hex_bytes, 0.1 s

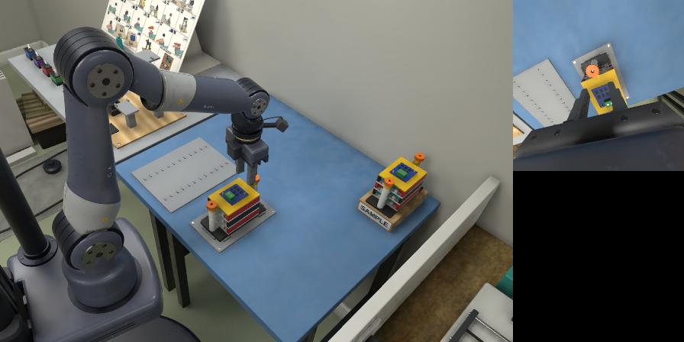R 5 744 752, 0 100 0, 58 0 -81, 36. Base. Camera 878, 3 70 72, 100 -4 0

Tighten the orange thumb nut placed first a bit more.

87180184A8007FF662AB1800800800
